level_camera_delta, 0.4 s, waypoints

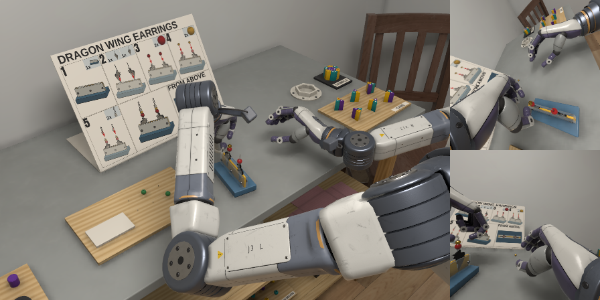R 126 645 940, -81 52 28, -19 -68 71, 30, tips 15 25 124, 21 69 125, 4 69 125, -12 70 122, -27 72 109. L 4 630 857, 3 100 7, -36 8 -93, 12, tips 17 -27 106, 17 -66 108, 6 -43 72, -10 -41 63, -22 -39 58. Base. Camera 715, 0 60 80, 100 0 0

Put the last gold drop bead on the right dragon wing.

R500500500500500500501t500499500i500500500r500501500l500500500 L500480506500499500499t500500500i500500500m500500502r500500503l500500500 B500500500
